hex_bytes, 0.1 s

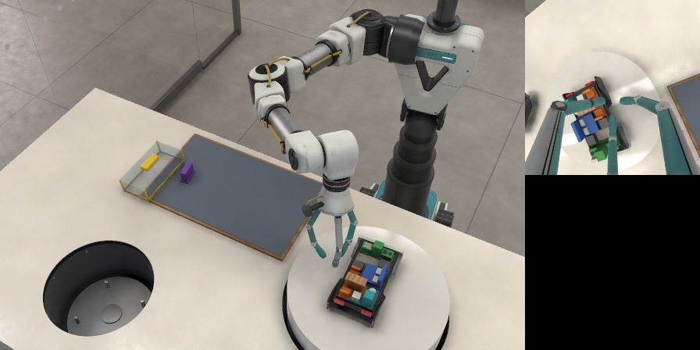R 129 1205 813, 0 96 -27, -10 26 96, 34, tips 0 -23 200, 20 12 199, -20 12 200. Base. Camera 1374, -2 75 67, 100 3 0

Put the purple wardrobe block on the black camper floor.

8AF9007EE82C8507B4CEE800800800800800800800800800800800800
